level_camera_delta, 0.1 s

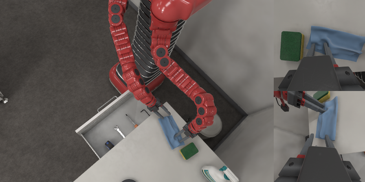R 285 1181 287, 69 61 -38, -72 59 -37, 40. L 369 1207 153, -33 91 -27, -65 0 76, 30. Camera 1395, 9 93 35, 100 -9 0

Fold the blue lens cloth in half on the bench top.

R504499503500500500500 L503502495500500500501
